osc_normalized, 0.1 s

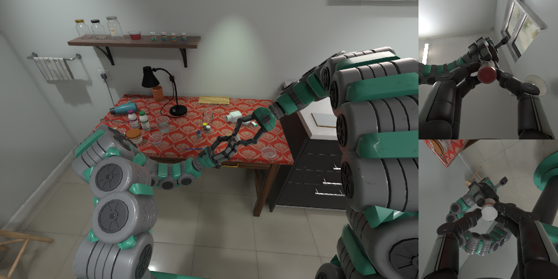R 556 -45 285, -25 74 -62, -42 -66 -62, 18, tips 0 -18 145, 12 17 146, -12 17 146. L 548 -19 268, 25 -75 61, 95 31 0, 16, tips 0 17 145, 12 -20 147, -12 -12 145. Camera 33 9 738, 74 8 -67, 11 -99 0

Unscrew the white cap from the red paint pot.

[0.000, 0.000, 0.000, 0.000, 0.000, 0.000, 0.94, 0.000, 0.000, 0.000, 0.000, 0.000, 0.000, 0.000, 0.000, 0.000, 0.000, 0.000, 0.000, 0.000, 0.000, 0.000, 0.72, 0.000, 0.000, 0.000, 0.000, 0.000, 0.000, 0.000, 0.000, 0.000]
